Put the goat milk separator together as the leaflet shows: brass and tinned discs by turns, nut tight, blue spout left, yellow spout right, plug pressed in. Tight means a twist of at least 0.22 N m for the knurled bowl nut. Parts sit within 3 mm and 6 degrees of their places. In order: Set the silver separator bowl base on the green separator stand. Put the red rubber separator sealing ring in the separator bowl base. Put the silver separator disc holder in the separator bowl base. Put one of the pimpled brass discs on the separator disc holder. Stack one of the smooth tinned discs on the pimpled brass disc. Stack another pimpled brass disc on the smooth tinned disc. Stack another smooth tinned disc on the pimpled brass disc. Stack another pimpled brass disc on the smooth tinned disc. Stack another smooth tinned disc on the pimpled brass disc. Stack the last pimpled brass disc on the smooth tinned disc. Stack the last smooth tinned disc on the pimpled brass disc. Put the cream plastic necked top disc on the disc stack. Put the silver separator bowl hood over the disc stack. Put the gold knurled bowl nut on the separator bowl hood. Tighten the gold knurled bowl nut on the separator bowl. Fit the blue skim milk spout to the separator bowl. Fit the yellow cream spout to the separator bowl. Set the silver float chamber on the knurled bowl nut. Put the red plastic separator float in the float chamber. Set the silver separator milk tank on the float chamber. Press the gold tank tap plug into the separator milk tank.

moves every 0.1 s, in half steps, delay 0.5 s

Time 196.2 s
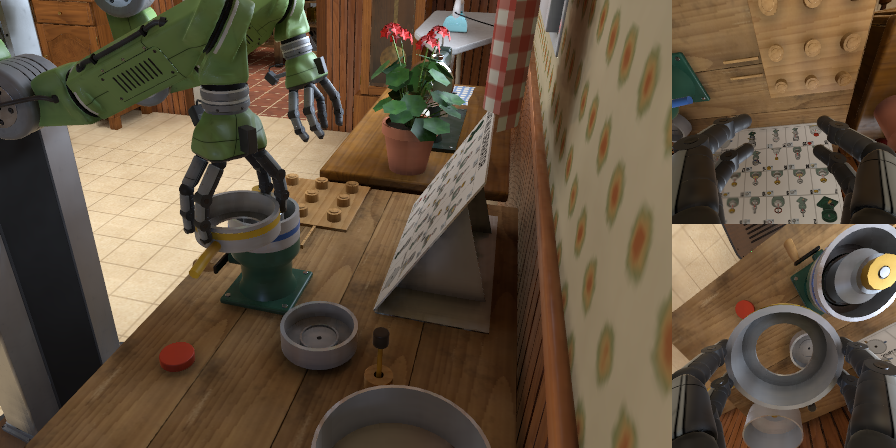C528 R467583422500600500573500569109t519437648i518562648m482562648r482439648e395548431 L494590520531594485543500590070t519543646i518457646m482457646r482542646e406567526

R505508561
R502518531
R498514510
hold
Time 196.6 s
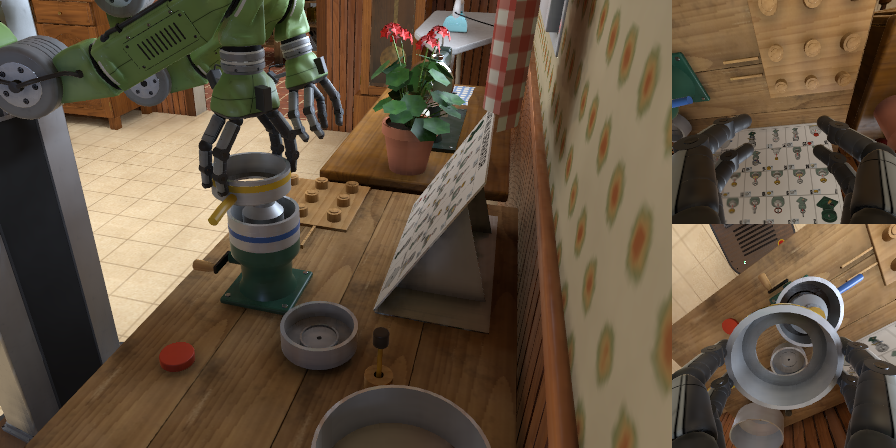C528 R470579443500600499573501569109t519437648i518562648m482562648r482439648e398544439 L494590520531594485543500590070t519543646i518457646m482457646r482542646e406567526

hold
hold
hold
hold
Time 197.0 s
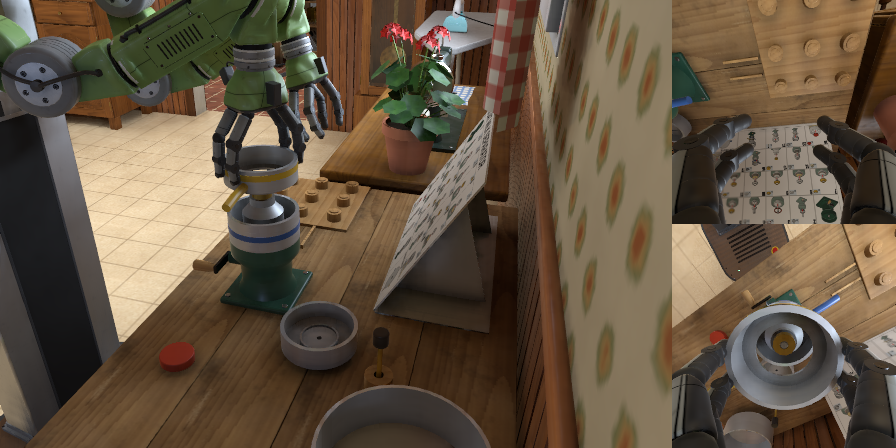C528 R471582452500600500573501569109t519437648i518562648m482562648r482439648e399546442 L494590520531594485543500590070t519543646i518457646m482457646r482542646e406567526

R497520500 Le511514500
R497542497e496524498
R497554497501500501500
R499548499
R496538498
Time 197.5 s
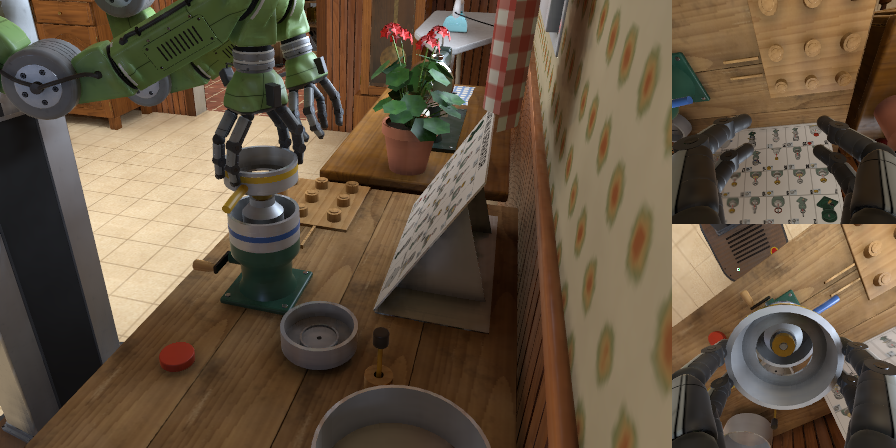C528 R471582452500600500573500569109t519437648i518562648m482562648r482439648e399546442 L494590520531594485543500590070t519543646i518457646m482457646r482542646e406567526

R496522498t499517502i501474503m501474503r501523502
R499508499
Ri501474503m501474503r501523502
Ri501474502m501474502r501523502
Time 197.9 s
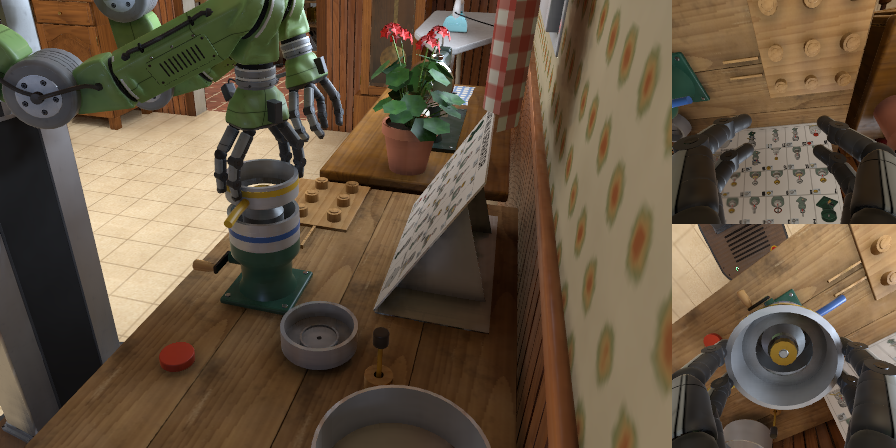C528 R471591451499600500573501569109t519437648i518562648m482562648r482439648e398552442 L494590520531594485543500590070t519543646i518457646m482457646r482542646e407569526

Ri501474502m501474502r501523502
Ri501474502m501474502r501523502
Ri501474502m501474502r501523502
R496500498i501474502m501474502r501523502
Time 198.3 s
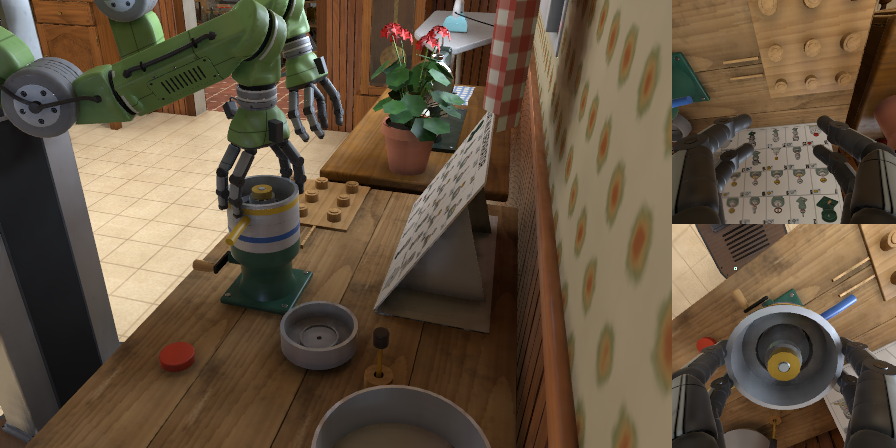C528 R471595451499600501573500569109t518437648i518562648m482562648r482439648e398553442 L494590520531594485543500590070t519543646i518457646m482457646r482542646e407569526

Ri501474502m501474502r501523502
Ri501474502m501474502r501523502
Ri501474502m501474502r501523502
Ri501474502m501474502r501523502
Ri501474502m501474502r501523502
R496500498t500508501i501487502m501487502r501512502
Rt500499500i500500501m500500501r500500501
Ri500501500m500501500r500499500
Rt500499500i500501500m500501500r500499500
Rt500498500i500501500m500501500r500498500
Rt500498500i500502500m500502500r500498500
Rt500492500i500507500m500507500r500492500
Ri500507499m500507499r500493499
Rr500494499
Rt500499499r500497499
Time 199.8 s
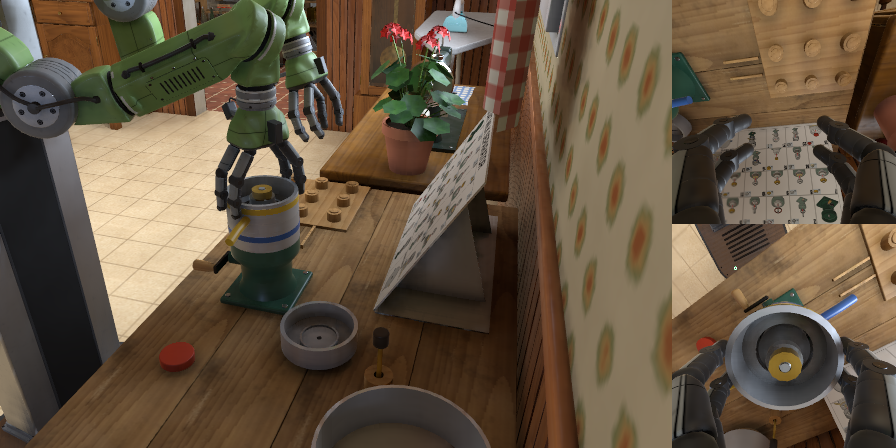C528 R471596451499600500573500569117t519433647i518566648m482566648r482435648e397553442 L494590520531594485543500590070t519543646i518457646m482457646r482542646e407569526

R499484499i500501499r500498499
R500458497
R517446484499496499500
R544450465496492496500m500501500
R565466447493490493500
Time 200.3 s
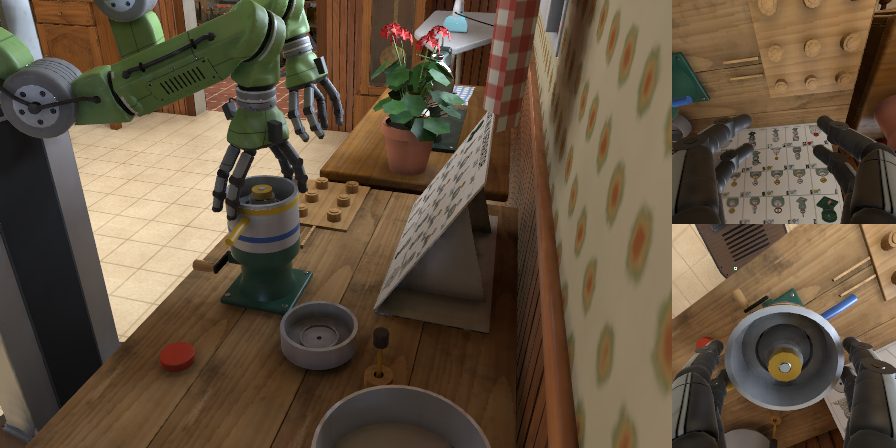C528 R471595451499600500573500569126t519427647i518572647m482572647r482428647e397553442 L494590520531594485543500590070t519543646i518457646m482457646r482542646e407569526

R576488434492488491500
R573514429492486491500
R562538426493486490500
R543562429493486487500
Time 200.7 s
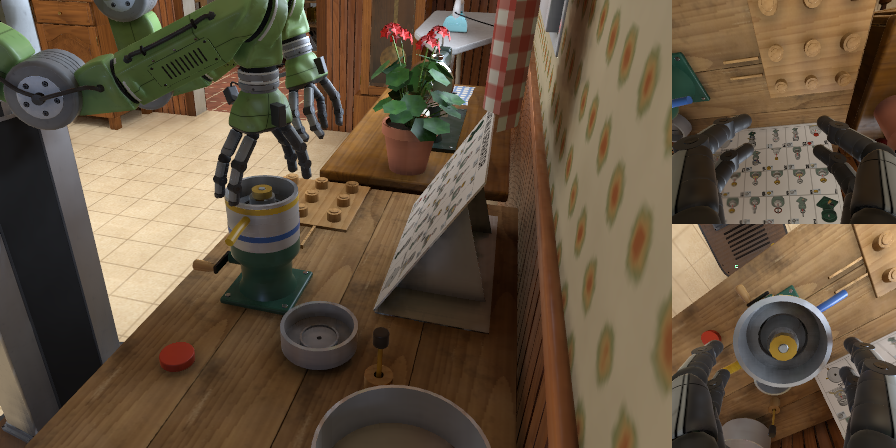C528 R476586448501600499570500571126t519427646i518573647m482573647r482428647e402548441 L493590520531594485543500590070t519543646i518457646m482457646r482542646e407569526

R522580436493486487500
R508590441493486487500
R497596445495488489500
R494596450495490491500
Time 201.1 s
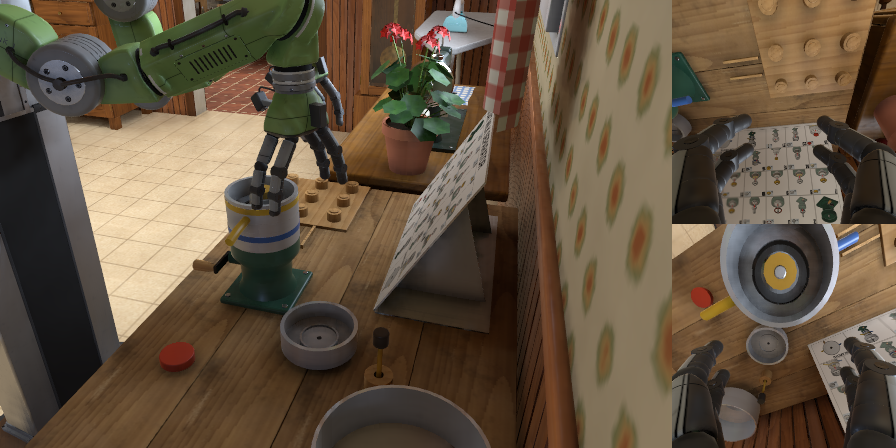C528 R491589433506600494563501577126t519427646i518573647m482573647r482427647e412544437 L494590520531594485543500590070t519543646i518457646m482457646r482542646e407569526

R494596462495492491500
R497582476
R496560490
R496534498
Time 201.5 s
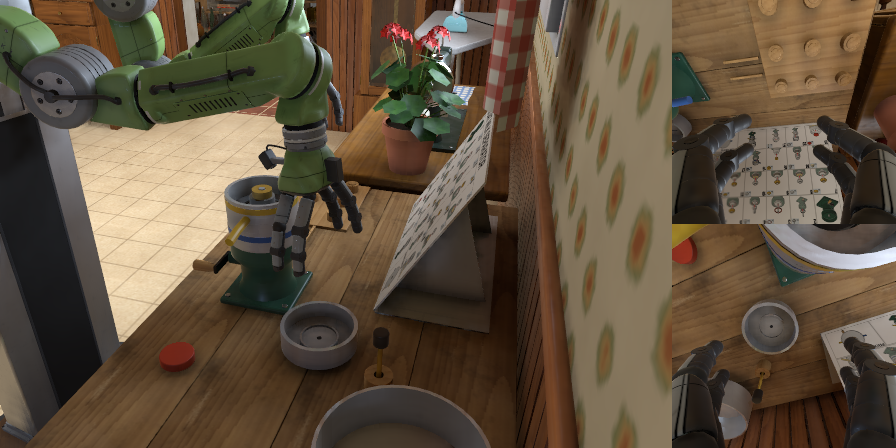C528 R495607420513599491555500583126t519427646i518573647m482573647r482427647e410548432 L493590520531594485543500590070t519543646i518457646m482457646r482542646e407569526

R496514501500500497500
hold
hold
hold
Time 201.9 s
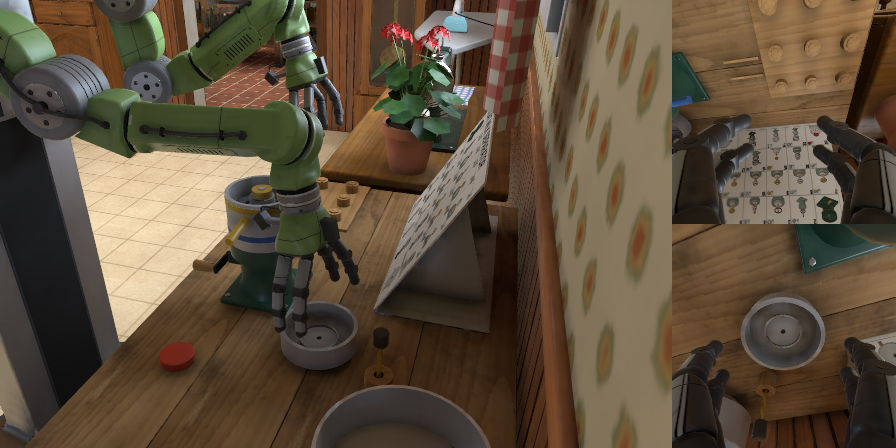C528 R495624414517598489552500585126t519427646i518573647m482573647r482427647e409549430 L494590520531594485543500590070t519543646i518457646m482457646r482542646e407569526

R497522500e501514499 Le511514500
R497542500
R499546499
R500532497
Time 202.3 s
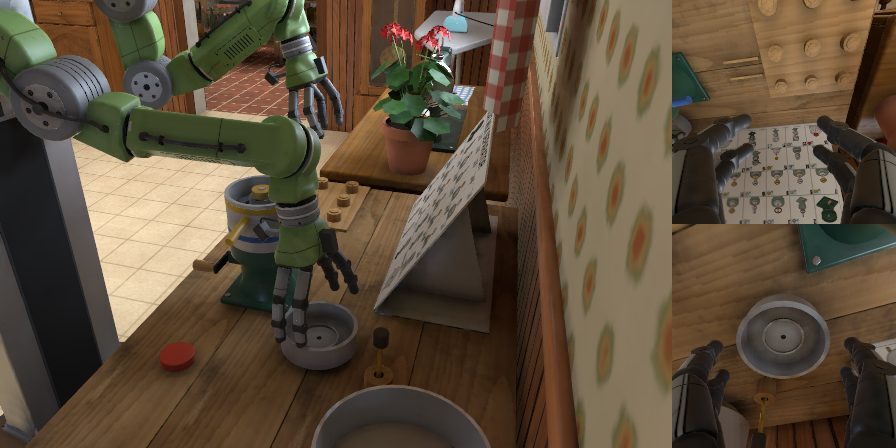C528 R495626415518598489552500585126t519427646i518573647m482573647r482427647e408550430 L493590520531594485543500590070t519543646i518457646m482457646r482542646e407569526

R496518498
hold
R496498501
hold
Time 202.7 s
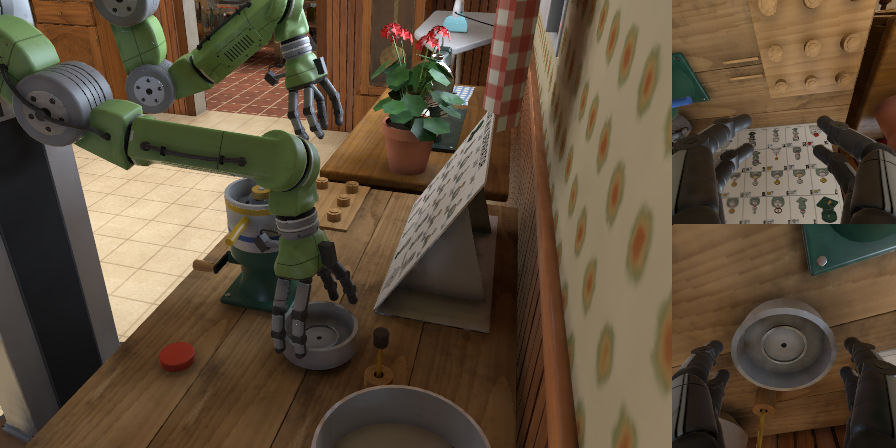C528 R495633414517598489552500585126t519427646i518573647m482573647r482427647e410551430 L494590520531594485543500590070t519543646i518457646m482457646r482542646e408571526

hold
R499498499
Rt500506500i500494500m500495500r500505500
Rt500512500i500489500m500489500r500511500
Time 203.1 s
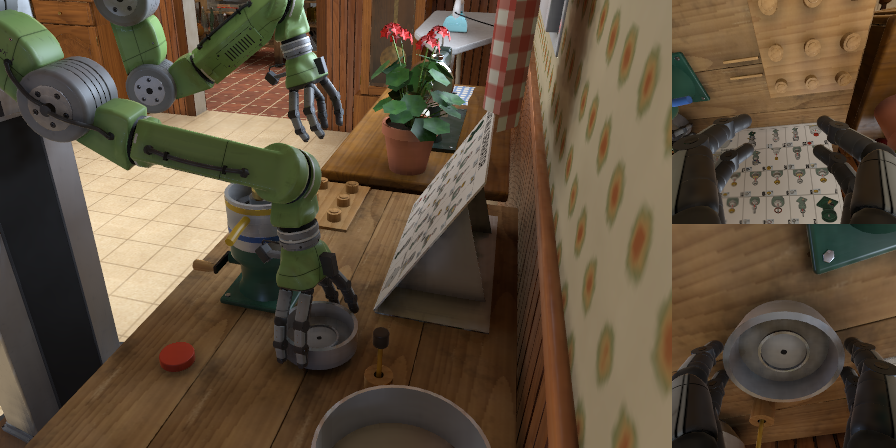C528 R495635414518598489552500585126t519427646i518573647m482573647r482427647e411550430 L494590520531594485543500590070t519543646i518457646m482457646r482542646e408570526

Rt500512500i500489500m500489499r500511500
Rt500504500i500496500m500492499r500504500
Rt500495500i500501500m500501499r500498500
Rt500502502i500488502m500492502r500510502
Rt500512503i500477503m500480503r500523503
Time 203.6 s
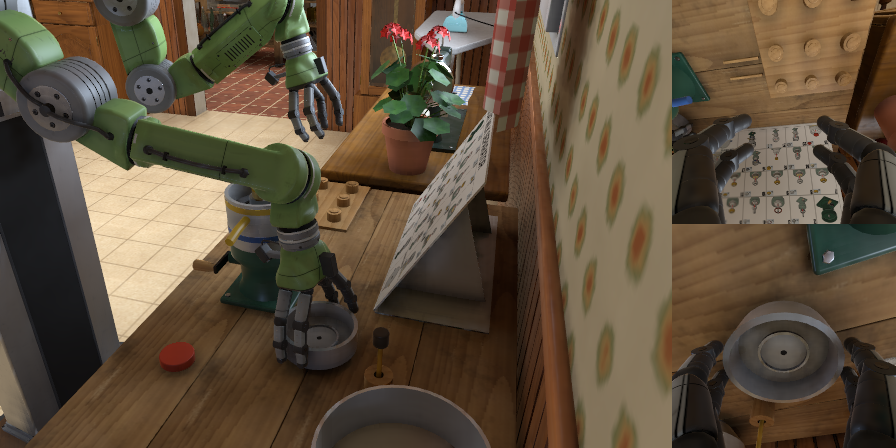C528 R495635414518598489552500585123t519430647i518569647m482570647r482430647e411550430 L494590520531594485543500590070t519543646i518457646m482457646r482542646e408570526

Rt500519503i500469502m500471503r500531502
Rr500531501
Rm500474501
R497486500
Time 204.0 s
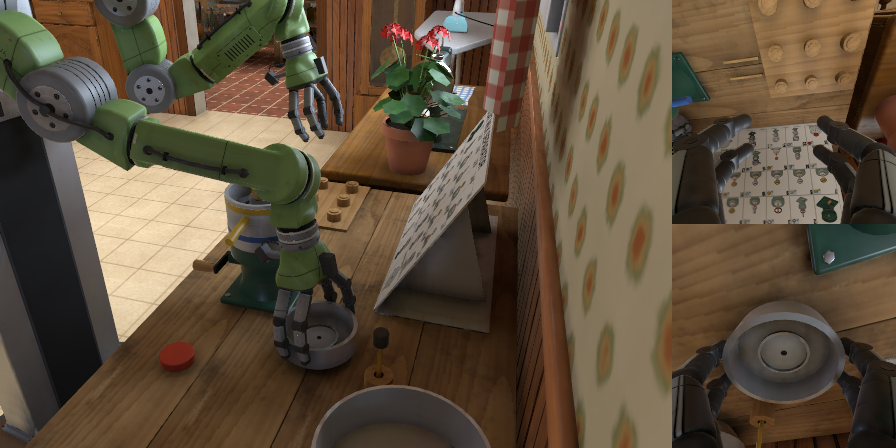C528 R495635414518598489552500585115t519434647i518565646m482563646r482435647e411550430 L494590520531594485543500590070t519543646i518457646m482457646r482542646e408570526

R497462500i500470501m500474501
R499432501
R494410503
R493398507
R490392510
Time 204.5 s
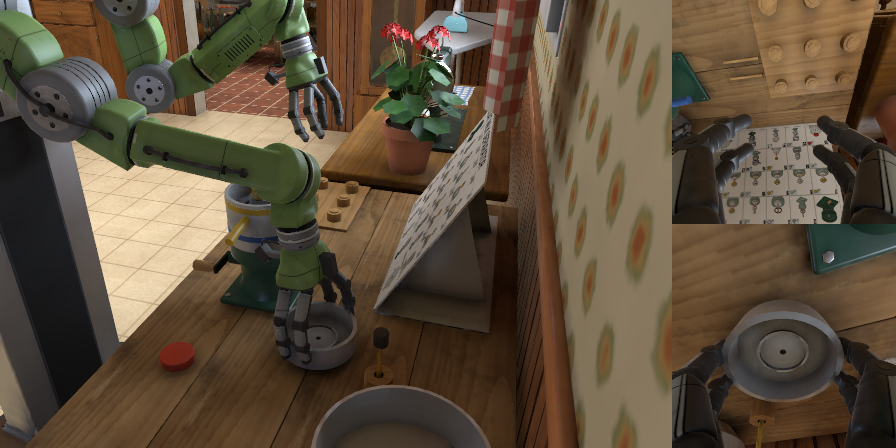C528 R495635414518598490552500585109t519437648i518562647m482560648r482438647e410550430 L494590520531594485543500590070t519543646i518457646m482457646r482542646e408570526

R490390512
R490390515
R485394522
R476398533
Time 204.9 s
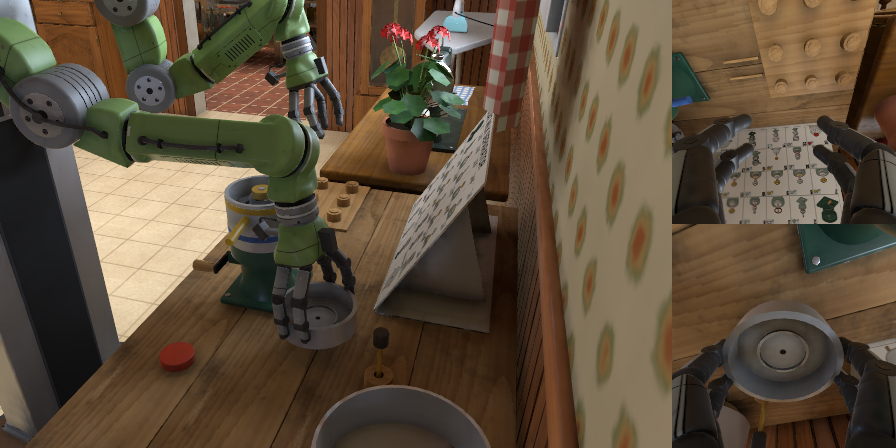C528 R495620415518598489552500585109t519437648i518562647m482560648r482438647e406553431 L494590520531594485543500590070t519543646i518457646m482457646r482542646e408570526

R466410548
R456428564
R448452579
R442474587
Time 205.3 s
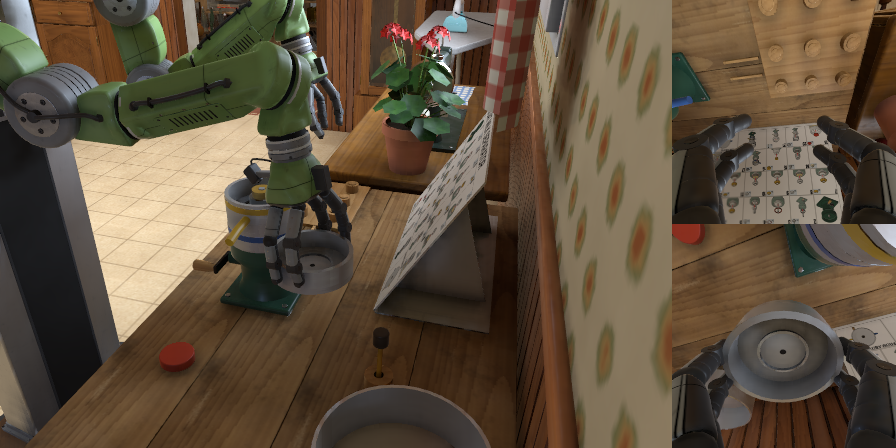C528 R492597418519598489552499585109t519437648i518562647m482560648r482438647e405552432 L494590520531594485543500590070t519543646i518457646m482457646r482542646e408570526

R441490589
R444498586
R454506571
R469518543
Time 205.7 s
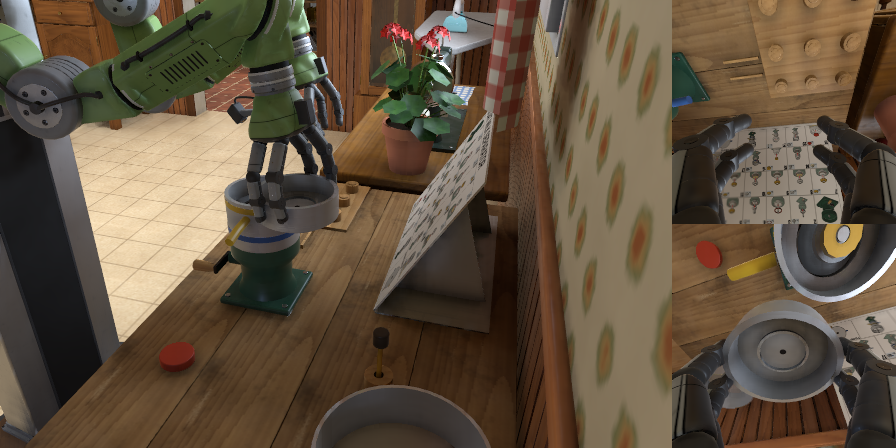C528 R485580429519598489552499585109t519437648i518562647m482560648r482438647e402551437 L494590520531594485543500590070t519543646i518457646m482457646r482542646e408570526

R485520519
hold
Re494494500
hold
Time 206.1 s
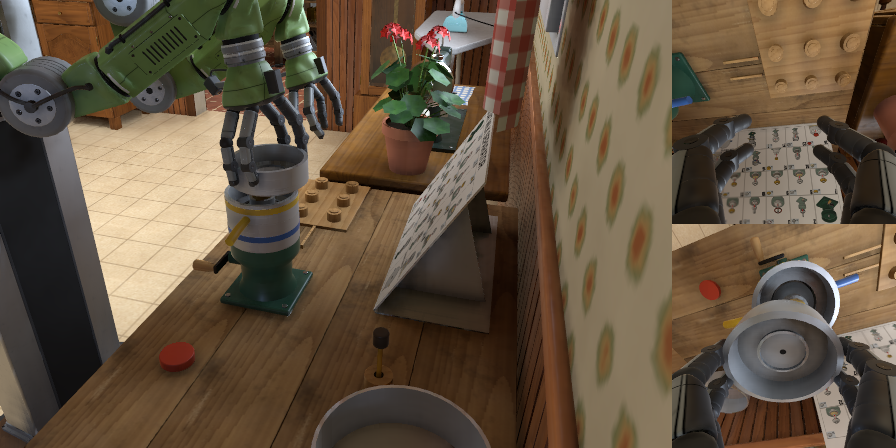C528 R472579449518598489552500585109t519437648i518562647m482560648r482438647e394554443 L494590520531594485543500590070t519543646i518457646m482457646r482542646e408570526

hold
hold
R497512500e503516500 Le511514500
R500526500e500522500
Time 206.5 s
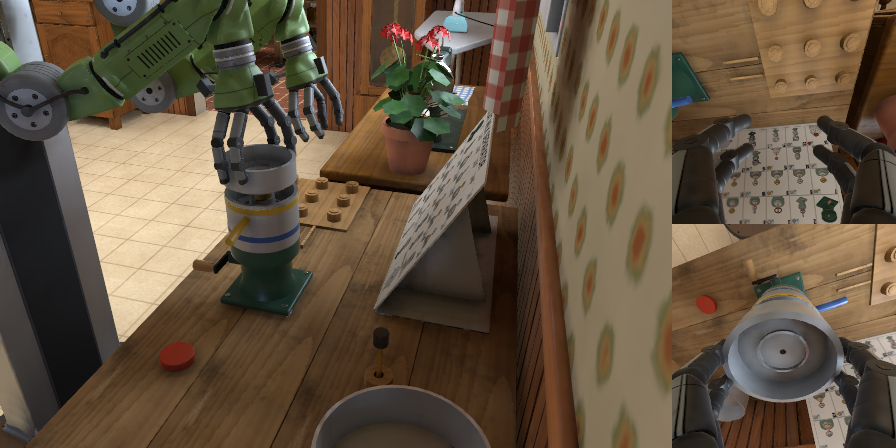C528 R471581451518598489552500585109t519437648i518562647m482560648r482438647e392555444 L494590520531594485543500590070t519543646i518457646m482457646r482542646e408570526

R500526500
R500516500
hold
Rt499517502i501470501m501475501r501530501
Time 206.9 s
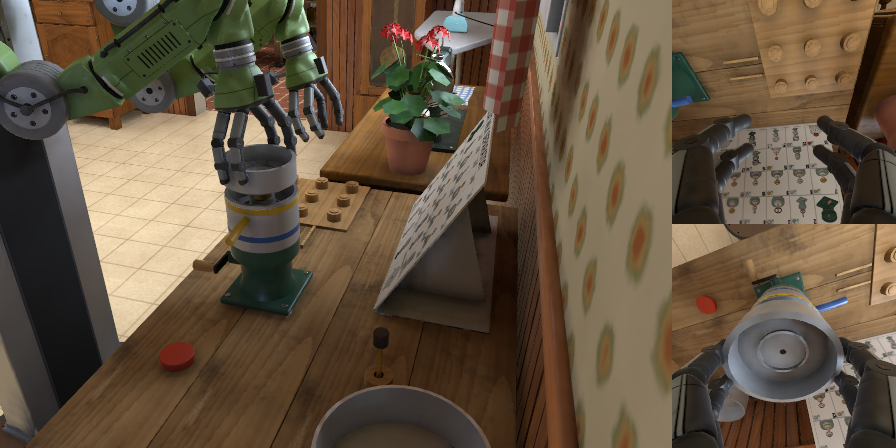C528 R471582452518598489552500585109t519437648i518562647m482560648r482438647e392556444 L493590520531594485543500590070t519543646i518457646m482457646r482542646e409571526

hold
hold
R499500499t499512502i501477502m501481502r501523502
Rt500504501i500492501m500494501r500508501
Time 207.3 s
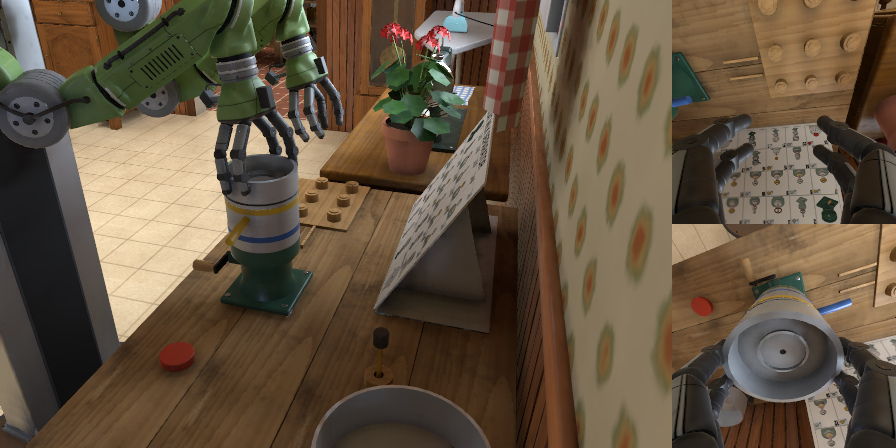C528 R471587452517598489552500585109t519437648i518562647m482560648r482438647e392558444 L494590520531594485543500590070t519543646i518457646m482457646r482542646e409573526

Rt500499500i500501500m500501500r500499500
Rt500499500i500501500m500501500r500499500
Rt500498500i500501500m500501500r500498500
Rt500498500i500502500m500502500r500498500
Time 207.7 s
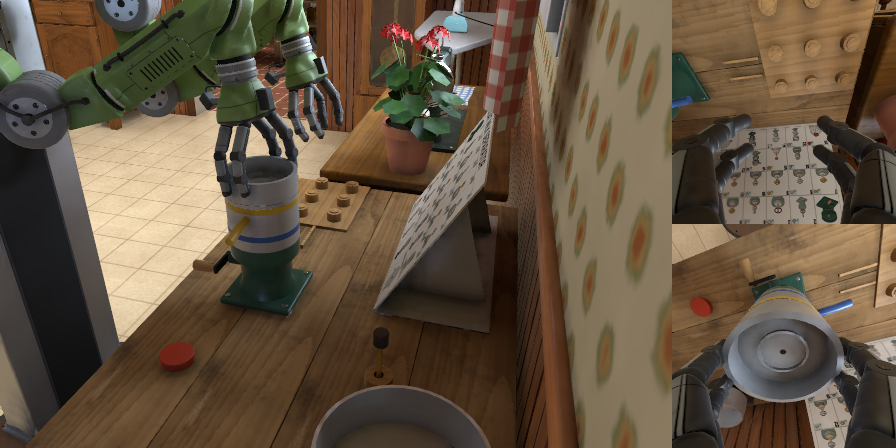C528 R471587452518598489552500585109t519437648i518562647m482560648r482438647e392558444 L494590520531594485543500590070t519543646i518457646m482457646r482542646e409573526

Rt500495500i500505501m500506501r500495501
Rt500494499i500507500m500508500r500493500
Rm500507499r500495500
hold
R496496498t499500500
R496484498t499500500
R497472500
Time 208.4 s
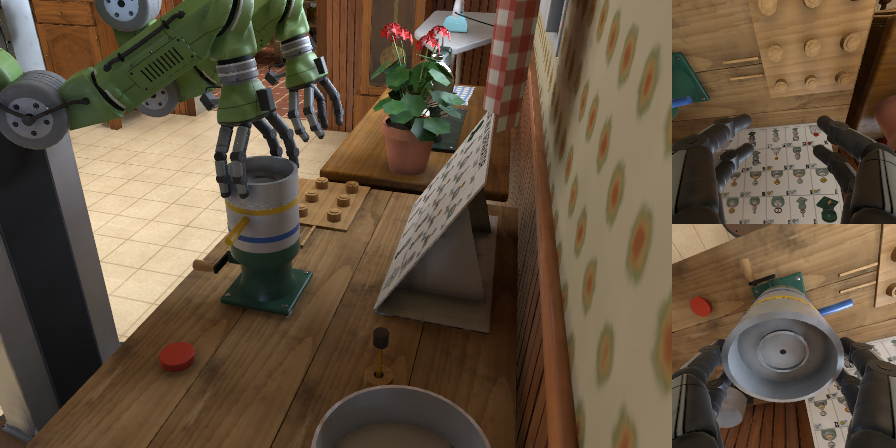C528 R471587452518598489552500585121t519431647i518568647m482566648r482432647e392558444 L494590520531594485543500590070t519543646i518457646m482457646r482542646e409573526

R499464499
R497466500
R497478500
R499490499
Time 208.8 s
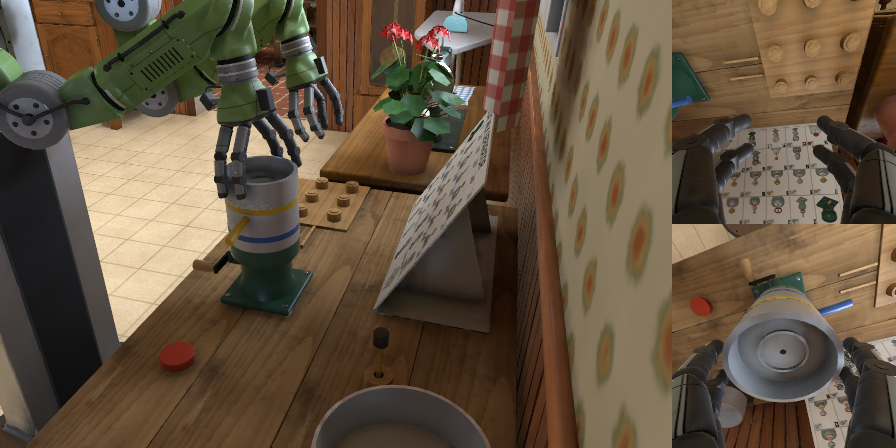C528 R471586452518598489552500585126t519428647i518571647m482571647r482428647e392558444 L494590520531594485543500590070t519543646i518457646m482457646r482542646e409573526

hold
hold
R486488483501494501500t500503500i500497500m500497500r500502500
R473478462503488503500t500509500i500492500m500492500r500508500
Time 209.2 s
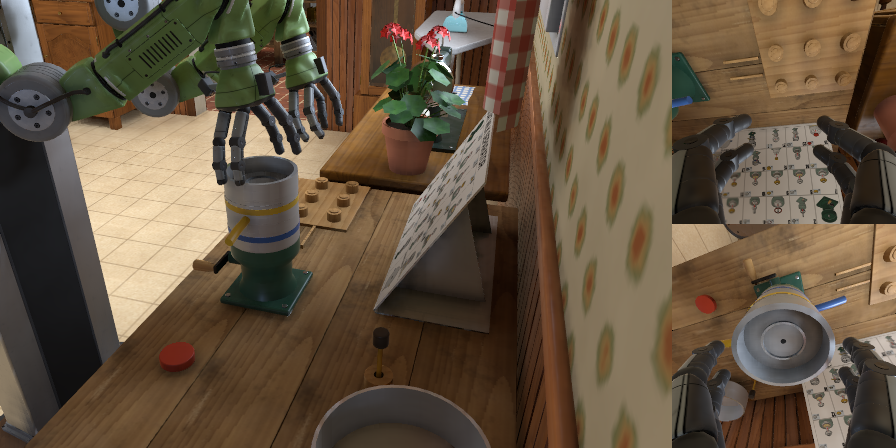C528 R471580452518598489552500585126t518428647i518571647m482571647r482428647e393554444 L494590520531594485543500590070t519543646i518457646m482457646r482542646e409573526

R457484436503480506500t500512500i500488500m500488500r500511500
R445494415503474506500t500510500i500489500m500489500r500511500
R439500403501470507500t500507500i500489500m500489500r500510500
R439504403503468509500t500505500i500489500m500489500r500510500
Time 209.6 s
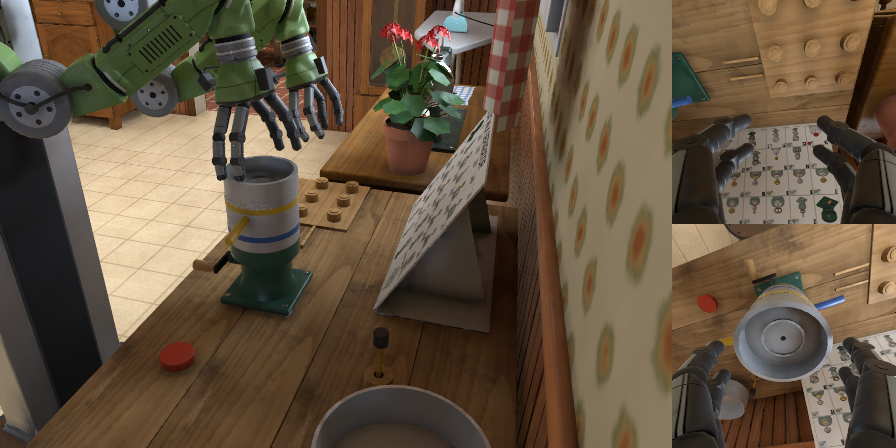C528 R470578450517598490551500586126t518429647i518571647m482571647r482429647e393554444 L494590520531594485543500590070t519543646i518457646m482457646r482542646e409573526

R441516405501466510500t500505500i500489500m500489500r500510500
R442530409500464511500t500506500i500489500m500489500r500510500
R447550418500458511500t500507500i500489500m500489500r500511500
R456568429498454513500t500508500i500489500m500488500r500511500
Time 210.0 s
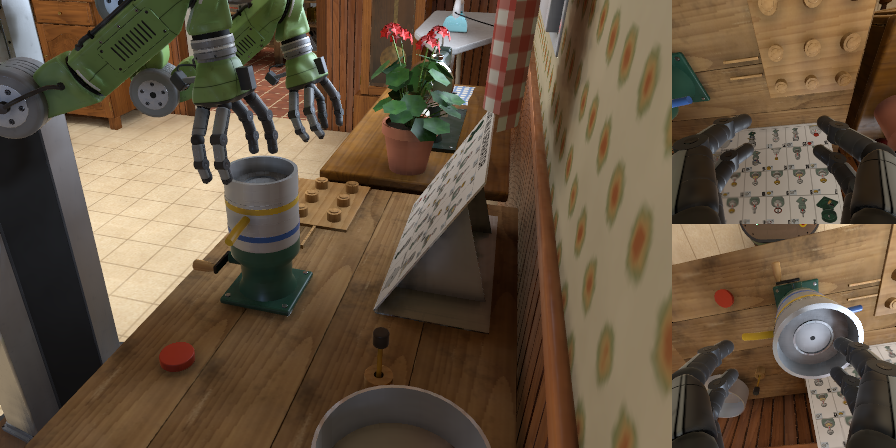C528 R462576437516599494537499593102t518441647i518559647m482559647r482440647e383552437 L494590520531594485543500590070t519543646i518457646m482457646r482542646e409573526

R466586447498458513500t500509500i500490500m500490500r500511500
R474596461498466510500t500509500i500495500m500495500r500505500
R482598475498474507500t500508500i500496500m500497500r500505500
R488598484498482504500
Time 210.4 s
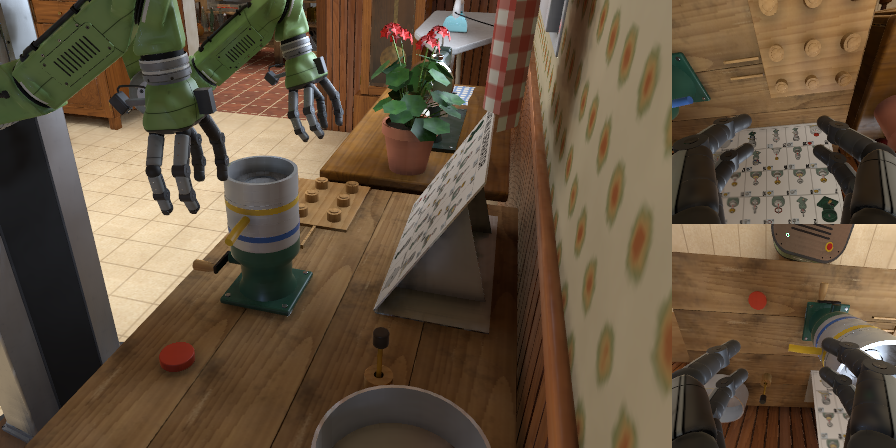C528 R450581417510600499512500599082t518448647i518546647m482546647r482452647e375552432 L493590520531594485543500590070t519543646i518457646m482457646r482542646e409573526

R493594493499490501500t500503500i500492499m500492499r500509499
R496592498499496499500t500502500i500499500m500499500r500502500
R497590500t500503499i500497499m500497499r500504499
R497584500t500504500i500503500m500503500r500498500
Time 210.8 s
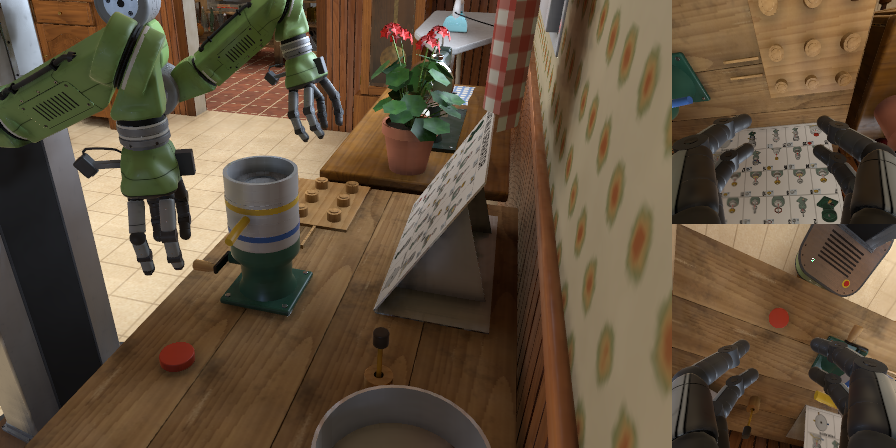C528 R443600407501600501483499599061t518459647i518536647m482535647r482463647e372559431 L494590520531594485543500590070t519543646i518457646m482457646r482542646e409573526

R499564501t500503500
R500544503
R501522501
Rr500499500
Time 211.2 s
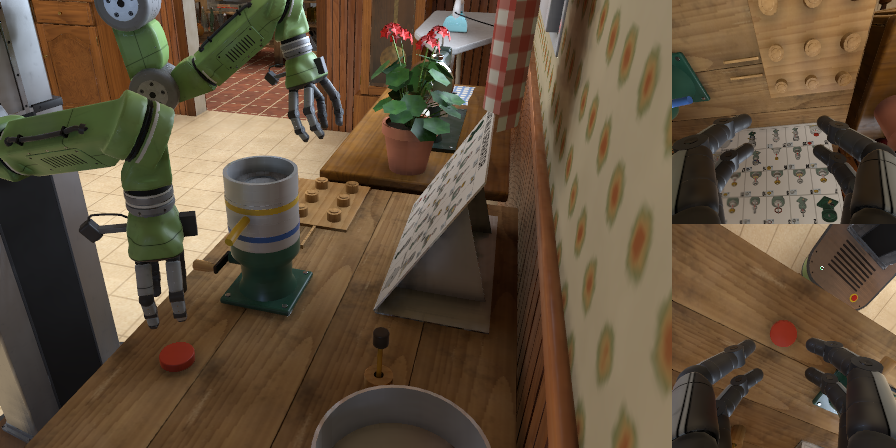C528 R442622405499600501476499597052t518463647i518532647m482532647r482468647e370565431 L493590520531594485543500590070t519543646i518457646m482457646r482542646e409573526

hold
R497498500
R497502500e500514500 Le511514500
R497514500
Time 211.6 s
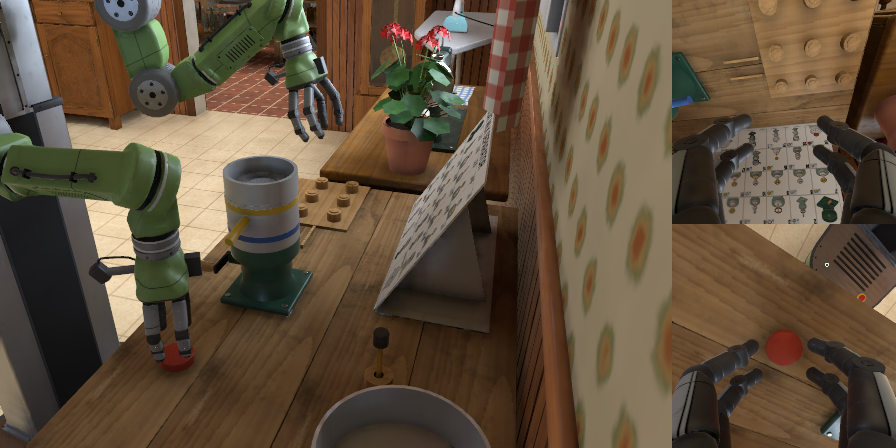C528 R442633405500600501476499597051t518466647i518533646m482534646r482467647e370567431 L494590520531594485543500590070t519543646i518457646m482457646r482542646e409573526

R499526501
R500526500
R497522500
R497512500
